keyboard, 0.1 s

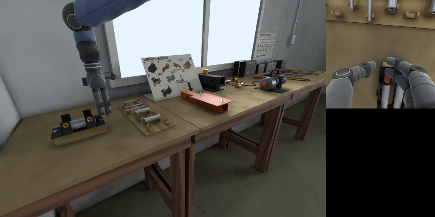R -282 242 607, 0 100 1, 53 0 -85, 22, tips 0 -23 177, 15 22 178, -15 22 178. Camera 311, -2 37 93, 100 5 0

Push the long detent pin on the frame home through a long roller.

> d13 r2 w12 middle 0 -1 -1
